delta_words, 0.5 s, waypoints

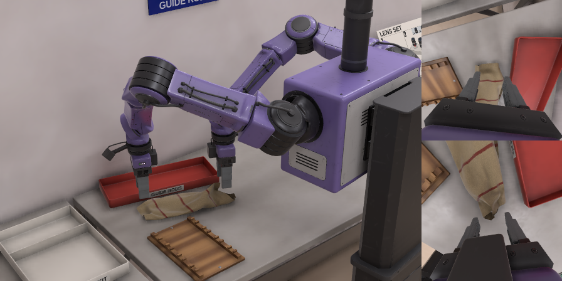R 21 941 1565, 0 100 0, -18 0 98, 58. L -211 934 1504, 0 100 1, -23 -1 97, 50. Base. Camera 1815, -1 46 89, 100 2 0

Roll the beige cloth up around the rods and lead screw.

R right 1 down 8 near 3 cw 1 open 3 L up 1 away 2 tipaway 0 B500500500
